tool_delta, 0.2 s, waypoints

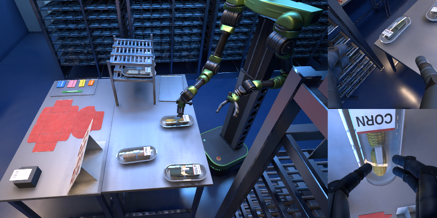R 123 1165 1156, -19 97 -13, 13 -11 -99, 34, tips 0 -26 145, 12 25 147, -12 25 147. L 427 965 965, -46 51 -73, -67 34 66, 116, tips 0 68 146, 12 -66 147, -12 -66 147. Base. Camera 1289, 0 69 72, 100 0 0

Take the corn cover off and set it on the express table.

R501494538499500500499t500500500i500500500m500500500 L500500499500500500499t500499500i500500500m500500500 B500500501
